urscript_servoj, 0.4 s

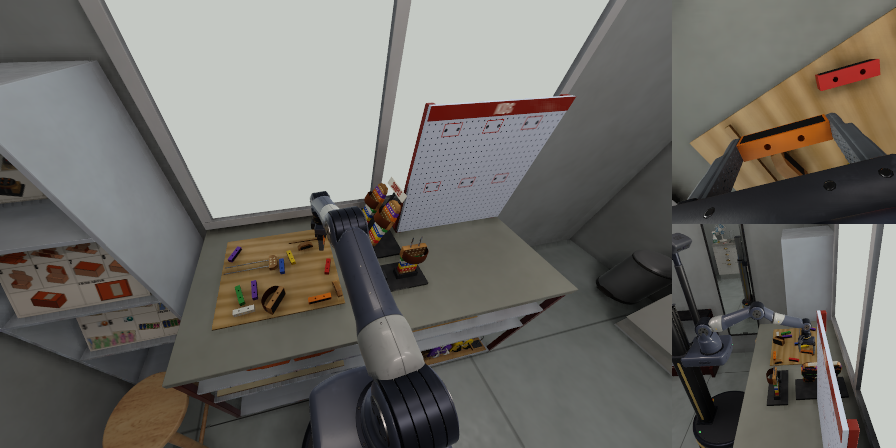R joints -5 81 28 0 70 110, 723 53 89, 1 0 -100, -96 27 -1, 91. Torso joints 592. Base. Head -12 43. Camera 23 137 843, 72 -15 -68, -20 -98 0
servoj([-0.0808, 1.4167, 0.4893, -0.0044, 1.2289, 1.9254])
rq_move(44)
set_torso([0.592])
set_base([0.000, 0.000, 0.0000])
set_head([-0.2048, 0.7493])

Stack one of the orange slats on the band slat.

servoj([-0.0642, 1.3752, 0.5558, -0.0047, 1.2062, 1.9004])
rq_move(69)
set_base([0.000, 0.000, 0.0001])
